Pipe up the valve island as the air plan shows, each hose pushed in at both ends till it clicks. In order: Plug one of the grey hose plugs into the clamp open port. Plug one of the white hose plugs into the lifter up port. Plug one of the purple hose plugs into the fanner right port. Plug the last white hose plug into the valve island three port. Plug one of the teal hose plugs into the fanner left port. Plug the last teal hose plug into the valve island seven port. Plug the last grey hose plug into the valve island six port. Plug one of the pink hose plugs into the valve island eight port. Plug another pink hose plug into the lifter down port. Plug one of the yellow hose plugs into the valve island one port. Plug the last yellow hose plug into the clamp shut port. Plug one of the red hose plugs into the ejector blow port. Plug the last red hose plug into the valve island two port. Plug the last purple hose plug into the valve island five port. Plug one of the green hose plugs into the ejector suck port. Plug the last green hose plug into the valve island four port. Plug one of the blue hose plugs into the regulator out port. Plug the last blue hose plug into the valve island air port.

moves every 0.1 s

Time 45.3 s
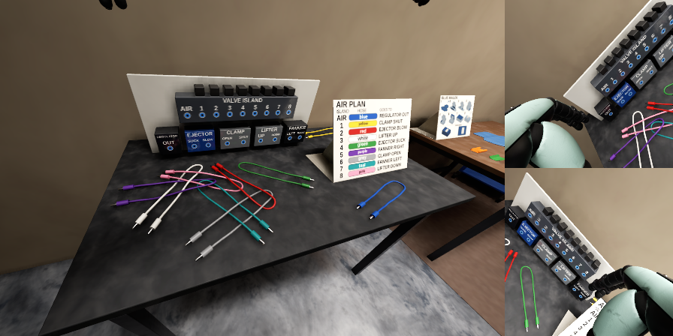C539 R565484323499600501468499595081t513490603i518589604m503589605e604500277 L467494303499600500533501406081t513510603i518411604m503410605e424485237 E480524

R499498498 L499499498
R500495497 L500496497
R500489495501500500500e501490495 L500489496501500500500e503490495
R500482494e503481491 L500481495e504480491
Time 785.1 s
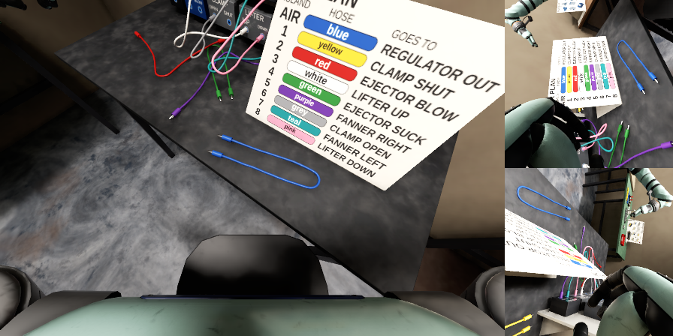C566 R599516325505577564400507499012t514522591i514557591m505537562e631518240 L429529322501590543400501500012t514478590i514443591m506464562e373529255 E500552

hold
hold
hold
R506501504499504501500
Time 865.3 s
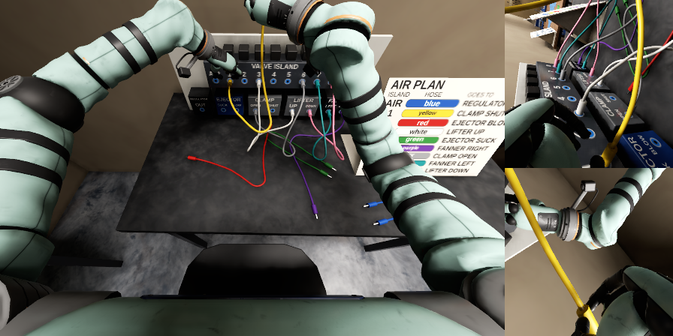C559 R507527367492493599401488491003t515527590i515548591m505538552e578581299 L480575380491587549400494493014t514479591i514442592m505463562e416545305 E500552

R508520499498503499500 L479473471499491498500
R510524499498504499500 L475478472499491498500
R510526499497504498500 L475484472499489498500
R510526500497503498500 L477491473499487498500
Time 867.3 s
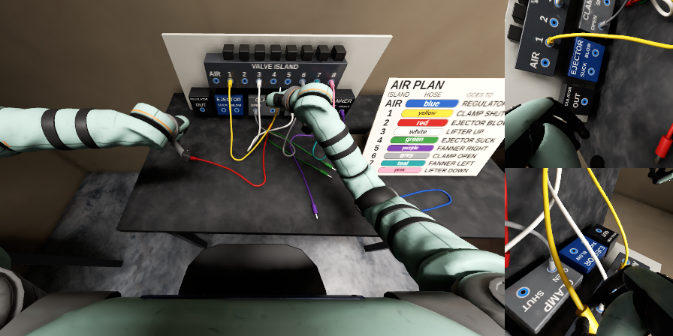C559 R523589373523547585403512519003t516527590i516548591m505538552e578599286 L445600337460590518470506405014t514479591i514442592m505463562e386543284 E500552

R502519505487501498500 L497522494500492500500
R503519504487501497500 L498514496500495500500
R502517505488501497500 L500505498
R501517505487501498500t501514493i502487492 L501500499500499500500
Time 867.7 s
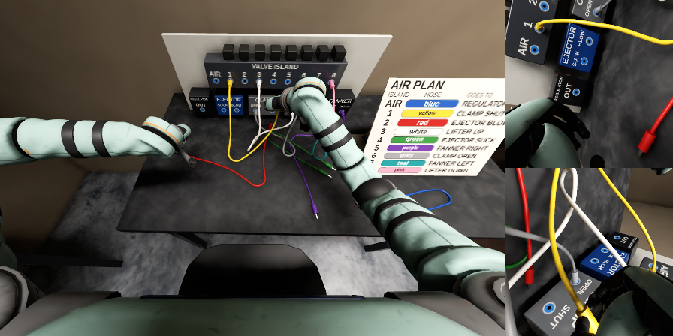C559 R524599376526561574404520517002t516528590i516548591m505538552e576596289 L444606336460590515476506403014t514479591i514442592m505463562e387548285 E500552

R501517505487500498500t502516492i503486491
R500517505488500497500
R499516504488500497500
R499515503488500497500
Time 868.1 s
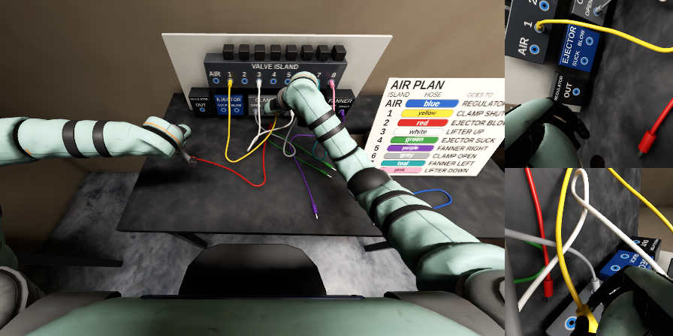C559 R524607378529572563404526514002t516528590i515548591m505538552e572592293 L444606336459590515477506403014t514479591i514442592m505463562e387548285 E500552

R499515503487499496500
R499515502488499496500
R498513502490500497500
R499510502491500498500t500514492i503487492
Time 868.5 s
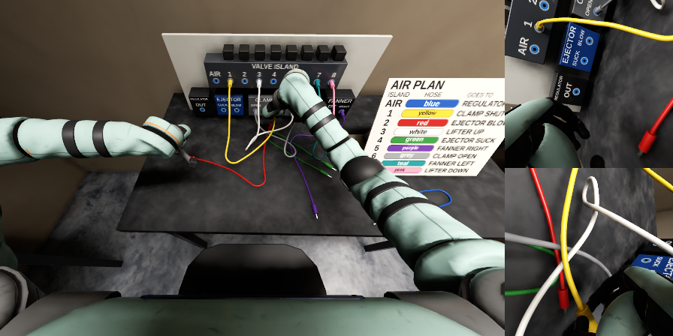C559 R523615379533581548406534507002t516528590i515548591m505538552e567587298 L444606336459590515477506403014t514479591i514442592m505463562e387548285 E500552

R499506501493499498500t500515491i503486491
R499504500496499499500t500512493i502488493
Rt500508496i502492496
Rt500506497i501494497
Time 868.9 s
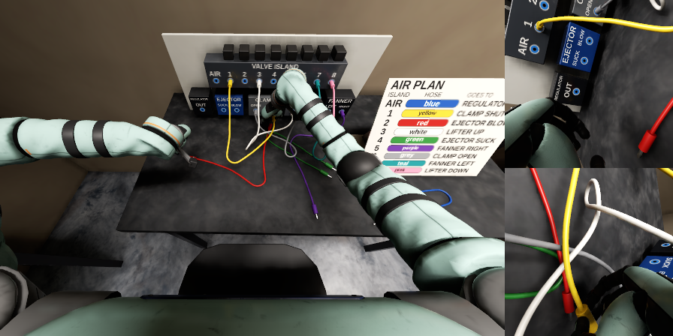C559 R523618379534583543407536504003t516527590i517548591m505538552e564584299 L444606336459590515477506403014t514479591i514442592m505463562e387548285 E500552

hold
hold
hold
hold
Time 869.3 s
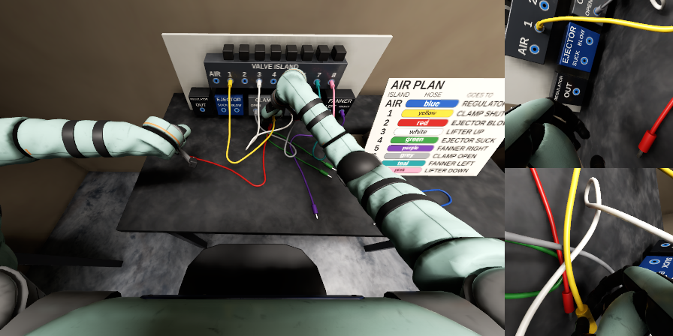C559 R523618379534583544407536504003t516527590i517548591m505538552e564584299 L444606336459590515477506403014t514479591i514442592m505463562e387548285 E500552

R501498500
hold
L501499500
hold
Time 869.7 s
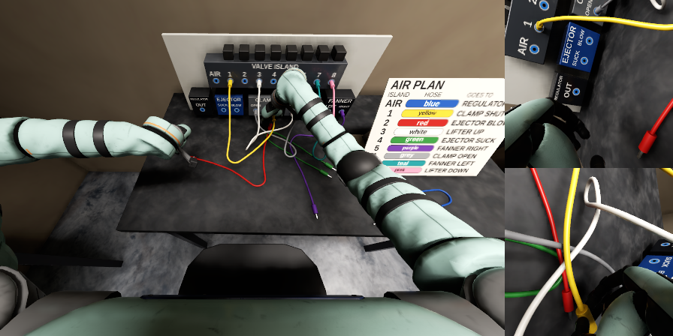C559 R523617380534583544407536504003t516527590i517548591m505538552e564584300 L444606337459590515477506403014t514479591i514442592m505463562e387548285 E500552

L501498499
hold
R501499501
R500501504
R499501505
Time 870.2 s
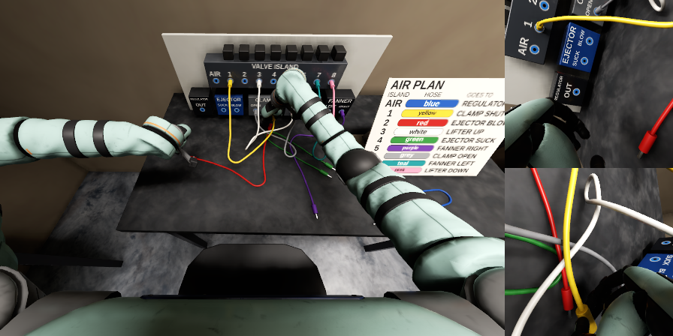C559 R522618381534583544407536504003t516527590i517548591m505538552e563583300 L444606337459590515477506403014t514479591i514442592m505463562e387548285 E500552

R499501505
R500500503
hold
R501498499
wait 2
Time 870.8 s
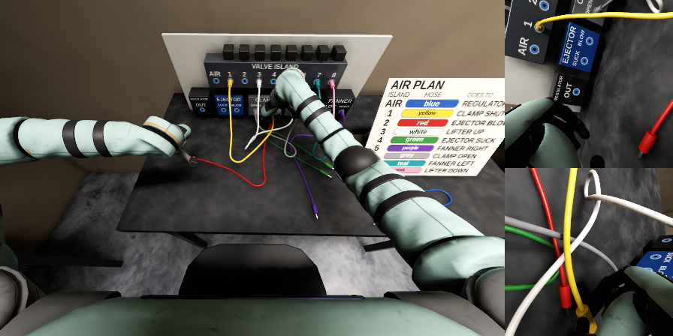C559 R522619383534583544407536504003t516527590i517548591m505538552e562582301 L444606337459590515477506403014t514479591i514442592m505463562e387548285 E500552

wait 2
R501498500
R501498501
R500498501
R500498501
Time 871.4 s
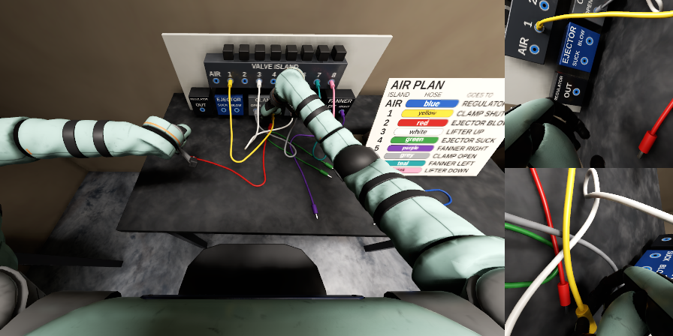C559 R522619384534583544407536504003t515527590i517548591m505538552e561581301 L444606337459590515477506403014t514479591i514442592m505463562e387548285 E500552

R501498501
R501498501
R501498501
R501498501t501508497i500494497
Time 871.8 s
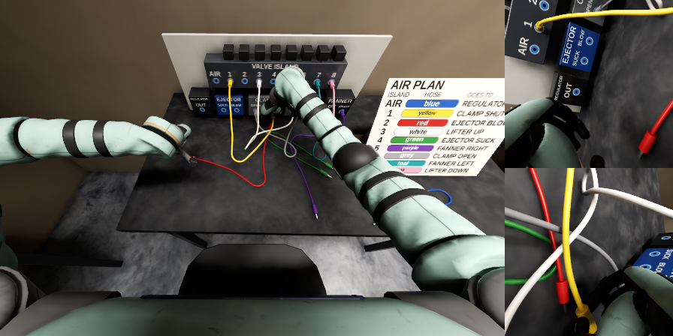C559 R522619385534583544407536504003t516527590i517548591m505538552e560580302 L444606337459590515477506403014t514479591i514442592m505463562e387548285 E500552

R501498501
R501498501
R501498501t501509496i501492496
R501499502t501511495i501490495
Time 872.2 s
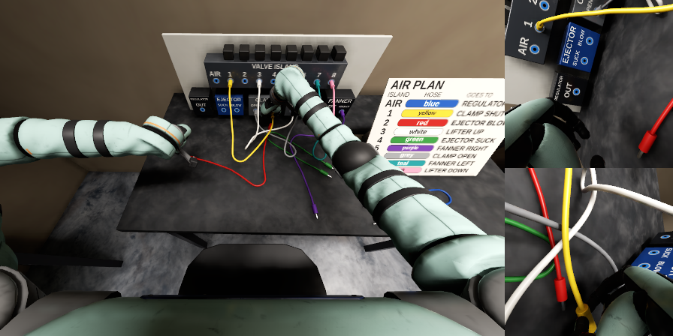C559 R522618386534583544407536504003t516527590i516548591m505538552e560579303 L444606337460590515477506403014t514479591i514442592m505463562e387548285 E500552

Rt501512494i502489494
R501498498t501514493i503488493
Rt501515492i503487492
hold
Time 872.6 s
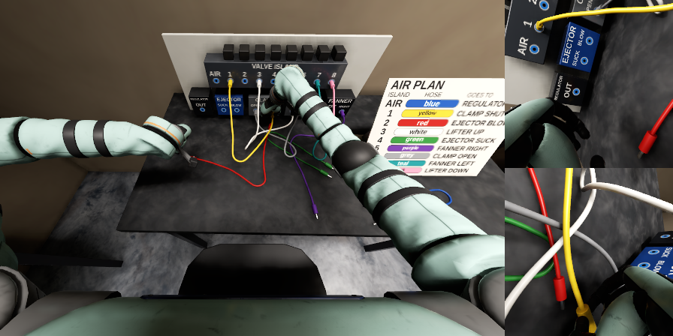C559 R522618386534583544407536504003t516528590i515548591m505538552e559579302 L444606337460590515477506403014t514479591i514442592m505463562e387548285 E500552

hold
hold
hold
R502499499t501512493i502489493
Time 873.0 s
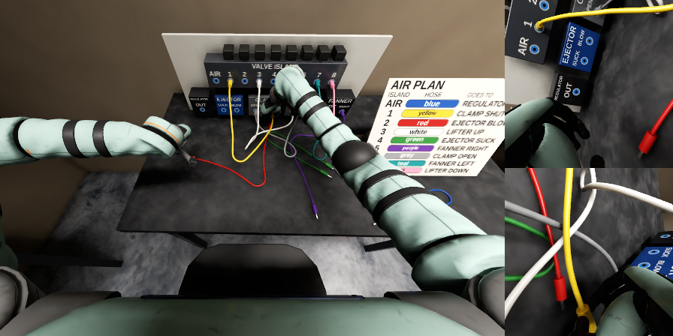C559 R522618386534583544407536504003t516528590i515548591m505538552e560579302 L444606336460590515477506403014t514479591i514442592m505463562e387548285 E500552

R502499500501500500500t500508496i501493496
R501498501502500500500t500507497i500493497
R501498502502499500500
R502499504502499500500t501509496i502491496
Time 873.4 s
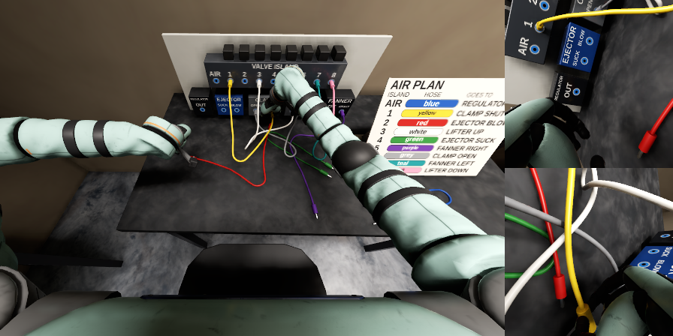C559 R522618387534582545407536504003t516528590i515549592m505538552e560579303 L444606337459590515477506403014t514479591i514442592m505463562e387548285 E500552

R502499504502499500500t501510495i502490495
R502499504502499500500t500512494i502488493
R502499505503500500500t499513493i501487492
R502499505t499515492i502486491
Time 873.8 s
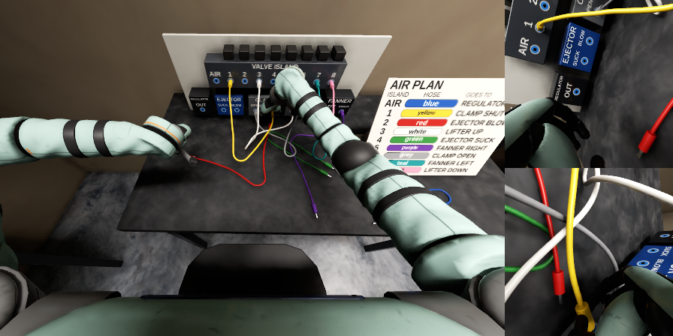C559 R522618388533581549407536504003t518528590i516548592m505538552e560579303 L444606337459590515477506403014t514479591i514442592m505463562e387548286 E500552

R502499505501500500500t499516492i502485490
R502499506i502485490
R502499506
R502499505
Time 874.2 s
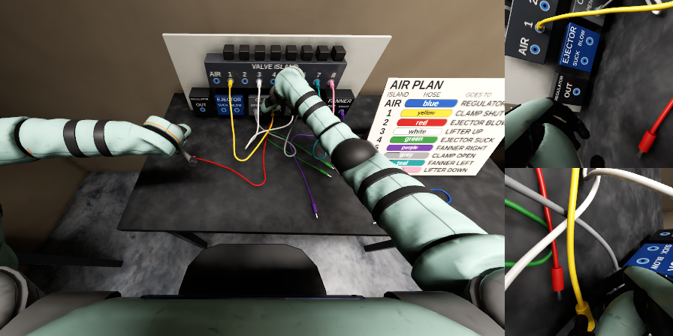C559 R522618390533580549407536504003t518527590i516548591m505538552e559578304 L445606337460590515477506403014t514479591i514442592m505463562e388548286 E500552

R502499505
hold
hold
hold
R502499502
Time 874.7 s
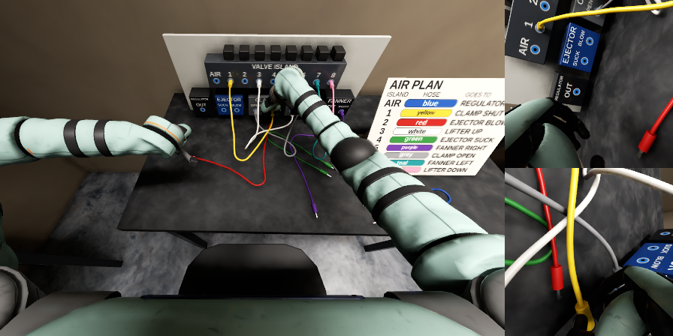C559 R522618390533580549407536504003t519527590i516549591m505538552e558577304 L444606337459590515477506403014t514479591i514442592m505463562e388548287 E500552

R502499499
R502499497
R501499495
R501499494
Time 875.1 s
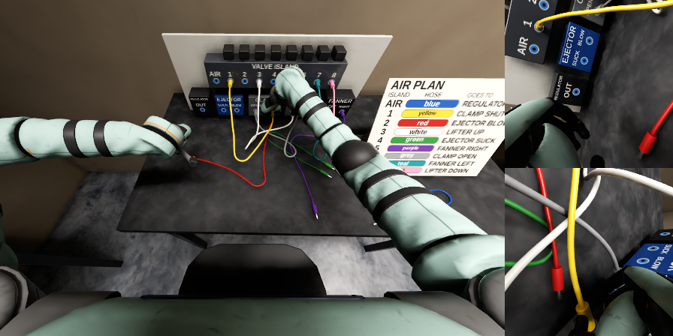C559 R522618388533580549407536504003t517528590i515549592m505538552e560579302 L445606337460590515477506403014t514479591i514442592m505463562e387548285 E500552

R501499494
hold
hold
hold
R501498498
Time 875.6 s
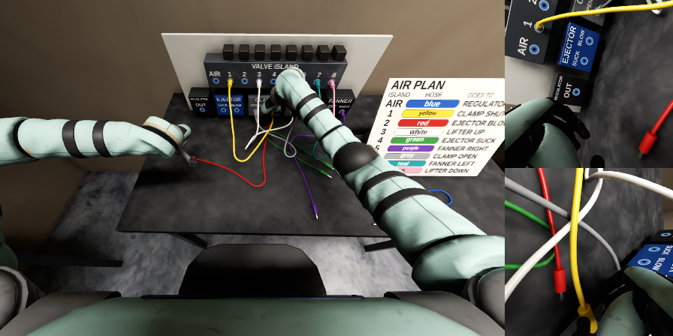C559 R522619388533581549407536504003t515528590i515549592m505538552e560580302 L444606336460590515477506403014t514479591i514442592m505463562e387548285 E500552

hold
hold
hold
R501498498
hold
Rt503515491
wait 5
Rt503512494i503487492
Rt501505498i501495497
Rt500499500i500501500
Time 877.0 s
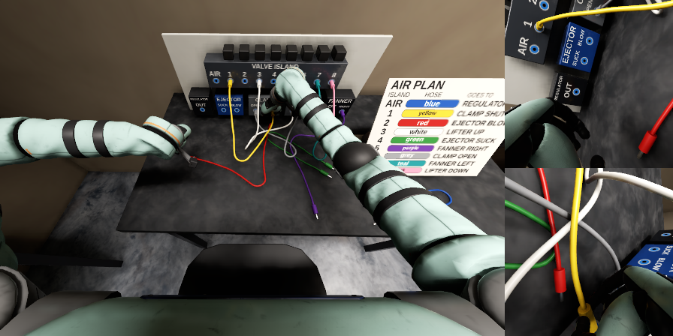C559 R522618388533581549407536504003t516528590i515549592m505538552e560579302 L444606336460590515477506403014t514479591i514442592m505463562e387548285 E500552

hold
Rt500498500i500502500
Rt500497500
Rt499495500i499506499m500500501
Rt499493500i499507499m500499505
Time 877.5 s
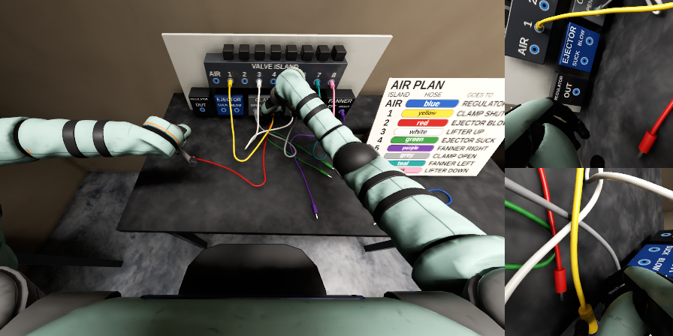C559 R522619388533580549407536504011t515523590i515554592m505538553e560580302 L444606337459590515477506403014t514479591i514442592m505463562e387548285 E500552

Rt499497500m500498506
Ri500502500m500499506
Rm500500505
R500498499
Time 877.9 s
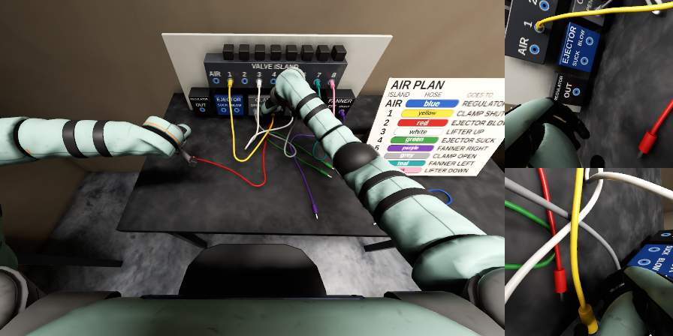C559 R522619388533580549407536504014t514521590i514558592m505536560e560580302 L444606337459590515477506403014t514479591i514442592m505463562e387548285 E500552

R500497499m500500502
R499495497m500500501
R498492494m500500501
R496489489
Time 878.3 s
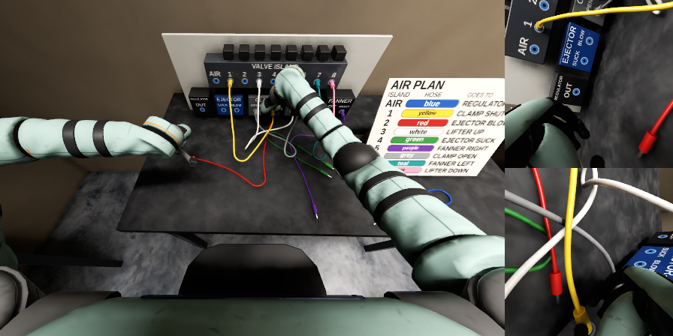C559 R521616386533580549407536505014t514521590i514558592m505536562e561580302 L444606337460590515477506403014t514479591i514442592m505463562e387548285 E500552

R495485485
R498477483500499502500
R503469481500499504500
R506464482499500505500
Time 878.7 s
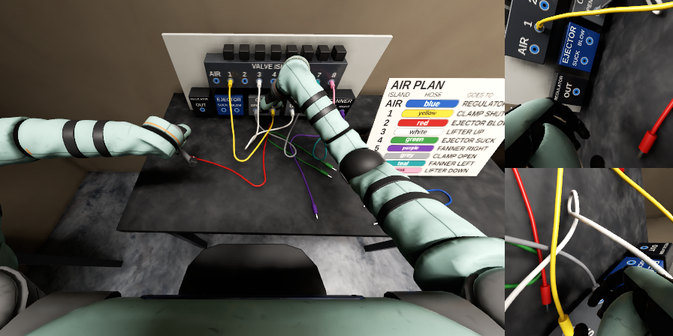C559 R520607380530581550406533504014t514521590i514558592m505536562e565583300 L444606337460590515477506403014t514479591i514442592m505463562e387548285 E500552

R507462485499500505500 L501499499
R506462486499499505500 L501503500
R505462485499499505500 L502508501
R502462484499501506500 L503513502501500501500
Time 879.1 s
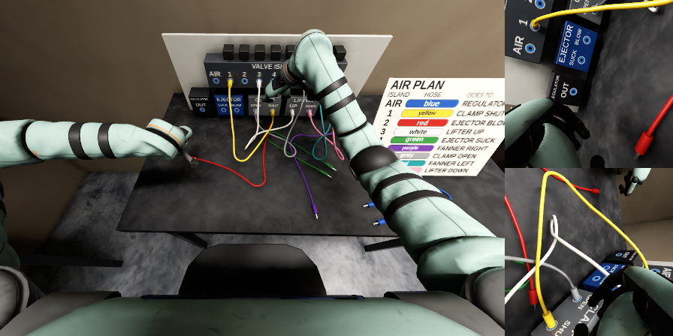C559 R522589373523584549403525503014t514521590i514558592m505536562e571580301 L445609337459590515477506403014t514479591i514442592m505463562e388550286 E500552

R497463483498503507500 L503517502501500502500
R491465483498504508500 L503519502
R486466482499504507500 L503519501501500501500
R482468482499503507500e492490506 L502520500
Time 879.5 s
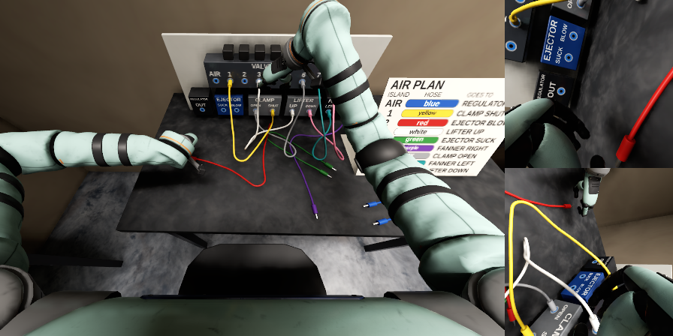C559 R517575365516587547401514508014t514521590i514558592m505536562e572576303 L446618338457589516477506403014t514479591i514442592m505463562e390556287 E500552

R479470483498503507500 L502519500501500501500
R479475484498503506500 L501517500
R480479486499503505500 L500515499
R484484489500502504500 L500512498
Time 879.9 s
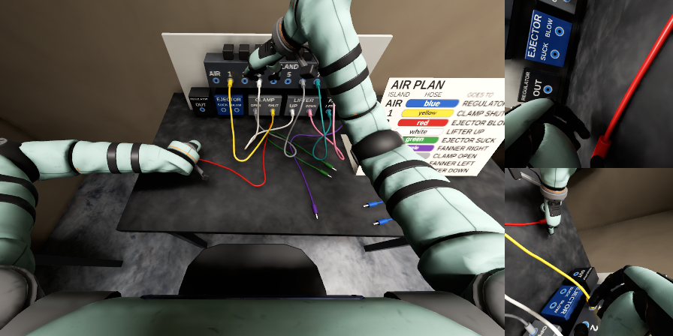C559 R508565359511589545401506513014t514521590i514558592m505536562e568571305 L446626339456589516477506403014t514479591i514442592m505463562e392562288 E500552

R489488492500501503500 L501507499500500500500
R495493495 L501503499
R499497497
hold
hold
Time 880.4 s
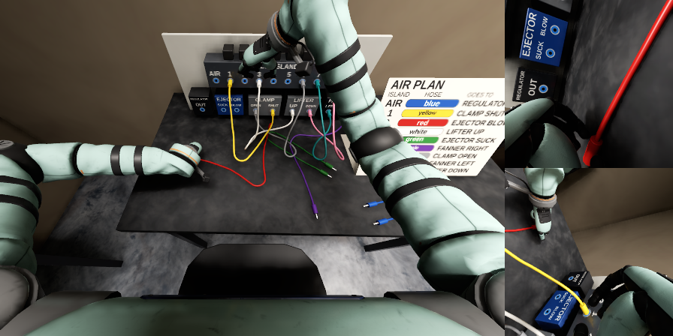C559 R505563357509589544401504513014t514521590i514558592m505536562e567570306 L446628339456589516477506403014t514479591i514442592m505463562e393563288 E500552

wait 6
L501499499
L501500499
L500500499
L500500499
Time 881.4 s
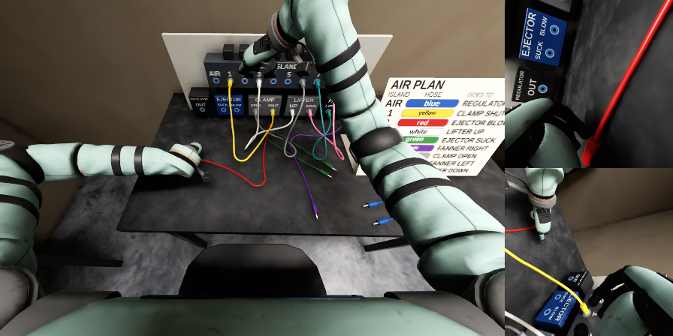C559 R505563357509589544401504513014t514521590i514558592m505536562e567570306 L446628339456589516477506403014t514479591i514442592m505463562e393563288 E500552

L501500499
L501500498e502498502
L500500498
L500501499
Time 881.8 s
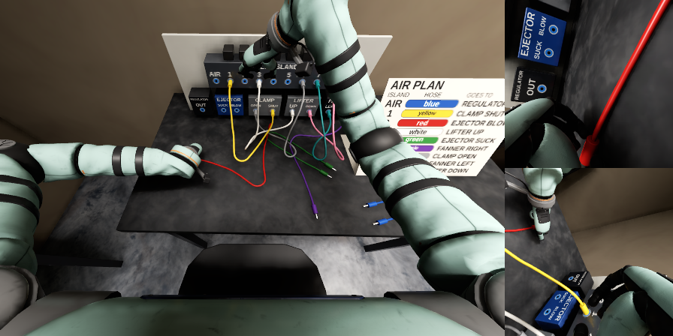C559 R505563357509589545401504513014t514521590i514558592m505536562e567570306 L446629339456589516477506403014t514479590i514442592m505463562e393563288 E500552

L501498499
L500498499
hold
hold
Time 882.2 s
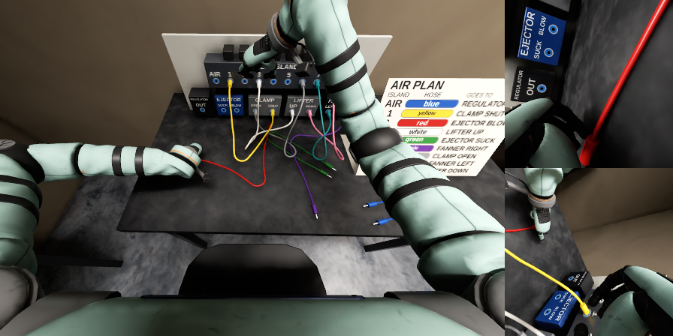C559 R505563358509589544401504513014t514521590i514558592m505536562e567570306 L446629339456589516477506403014t514479590i514442592m505463562e393563288 E500552

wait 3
Lt500495500i500505500
hold
Li501505500
Li501505500
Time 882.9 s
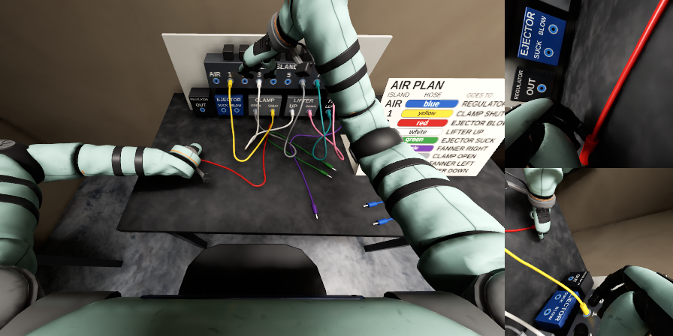C559 R505563357509589544401504513014t514521590i514558592m505536562e567570306 L446629339456589516477506403007t514475590i515447592m505463562e393563288 E500552

Li501505500
Lt500499500i500505500
Lt500502500i500501500
Lt501495497i501506496m500500499
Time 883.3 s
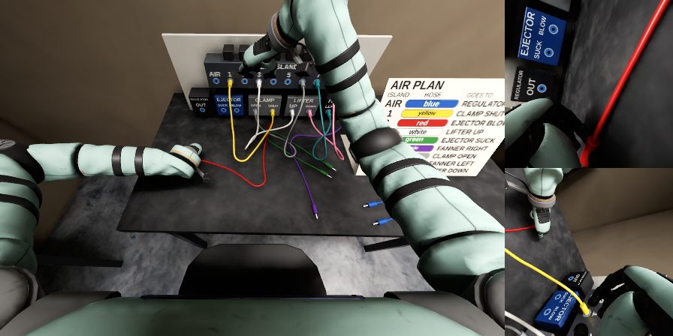C559 R505563357509589544401504513014t514521590i514558592m505536562e567570306 L446629339456589516477506403005t514475591i515451592m505463562e393563288 E500552

Lt502488494i503511493m500500497
Lt502484492i503514491
Lt501490496i499509495m500500497
Lt502488495i497511494m500500497
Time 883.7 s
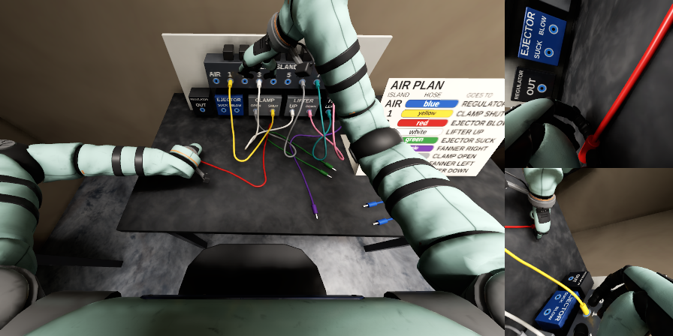C559 R505563357509589545401504513014t514521590i514558592m505536562e567570306 L446629339456589516477506403002t514472589i518452591m505463559e393563288 E500552

Lt502493498i500508497
Lt502494498i501506497m500500497
Lt502493497i500507496
Lt501493497i501507496m500500498
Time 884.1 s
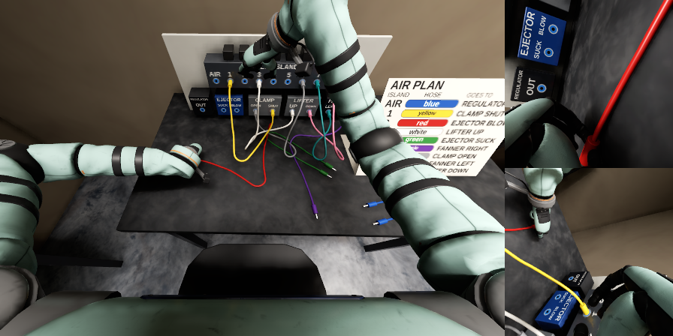C559 R505563357509589544401504513014t514521590i514558592m505536562e567570306 L446629339456589516477506403003t515473590i516452592m506463555e393563288 E500552

Lm500500498
hold
hold
L497493499m500499499
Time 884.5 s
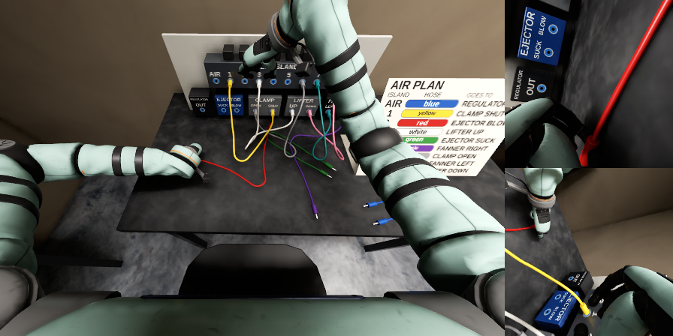C559 R505563357509589544401504513014t514521590i514558592m505536562e567570306 L446629339456589516477506403003t515473590i515452592m506463554e393563288 E500552

L492489498500499501500
L484490494
L477493492500499501500
L474495490500498501500
